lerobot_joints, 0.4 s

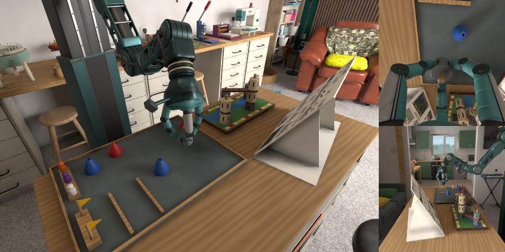R joints 18 34 89 -16 -85 -159, 569 -192 149, 1 0 -100, -73 69 -1, 34, tips 0 -26 152, 22 13 152, -22 13 153. Torso joints 720. Base. Camera 829 -547 470, -47 68 -56, 83 56 -2
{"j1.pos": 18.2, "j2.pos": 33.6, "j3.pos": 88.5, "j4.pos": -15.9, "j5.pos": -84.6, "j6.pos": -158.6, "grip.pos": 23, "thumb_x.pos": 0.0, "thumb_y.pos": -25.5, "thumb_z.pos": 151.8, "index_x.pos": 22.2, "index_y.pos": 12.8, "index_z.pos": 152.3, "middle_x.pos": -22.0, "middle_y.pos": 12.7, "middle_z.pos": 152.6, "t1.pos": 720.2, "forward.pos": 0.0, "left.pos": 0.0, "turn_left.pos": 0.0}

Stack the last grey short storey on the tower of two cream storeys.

{"j1.pos": 3.8, "j2.pos": 32.0, "j3.pos": 99.9, "j4.pos": -23.1, "j5.pos": -97.6, "j6.pos": -152.7, "grip.pos": 13, "thumb_x.pos": 0.0, "thumb_y.pos": -16.5, "thumb_z.pos": 148.4, "index_x.pos": 8.0, "index_y.pos": 5.3, "index_z.pos": 146.1, "middle_x.pos": -8.2, "middle_y.pos": 4.6, "middle_z.pos": 146.4, "t1.pos": 720.2, "forward.pos": 0.0, "left.pos": 0.0, "turn_left.pos": 0.0}
